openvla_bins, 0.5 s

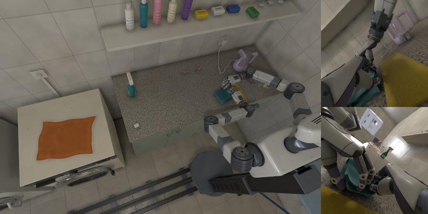R 535 -161 1414, -50 49 72, -81 5 -59, 1, tips 16 37 126, 22 53 127, 4 51 126, -13 47 122, -28 48 110. L 592 -103 1404, -24 -15 96, 19 96 19, 30, tips 21 -38 125, 21 -80 125, 4 -86 126, -12 -86 122, -27 -88 109. Base. Camera 1196, 10 -42 -90

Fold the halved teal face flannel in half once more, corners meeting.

128 128 128 128 128 128 0 128 128 128 128 128 128 128 128 128 128 128 128 128 128 128 125 128 124 128 128 128 79 128 128 128 128 128 128 128 128 128 128 128 128 128 128 128 128 128 128
